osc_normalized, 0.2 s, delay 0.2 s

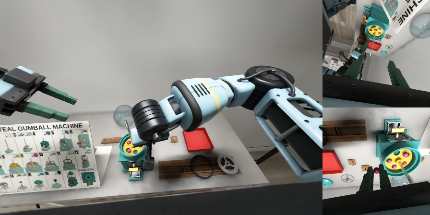R 341 18 191, 29 6 -96, -18 98 1, 15. L 359 238 372, 11 -66 -74, 99 17 0, 59. Base. Camera 116 -7 575, 74 -6 -67, -8 -100 0

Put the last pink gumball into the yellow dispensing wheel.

[-0.016, 0.117, -0.026, -0.005, -0.015, 0.050, 0.83, 0.000, 0.000, 0.000, 0.000, 0.000, 0.000, -0.08, 0.000, 0.000, 0.000]
